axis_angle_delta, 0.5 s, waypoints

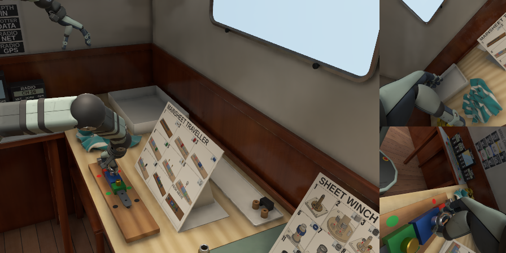R 482 -133 896, 20 3 -98, -15 99 0, 18, tips 12 23 105, 18 55 106, 3 53 106, -10 48 102. L 521 192 1279, 0 0 -100, -100 0 0, 81, tips 13 10 103, 18 -89 104, 3 -89 105, -11 -90 102. Base. Camera -3 -1205 1660, 55 71 -45, 80 -60 3

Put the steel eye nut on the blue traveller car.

right position: 0.1 0.0 -0.4; rotation: 0.18 -0.15 -0.97 0.5; gripper: 0.1; thumb: 0.2 1.7 -0.5; index: -0.1 -0.9 -0.3; middle: 0.0 -0.4 -0.2
left position: 0.0 0.0 0.0
base: 0.0 0.0 0.0
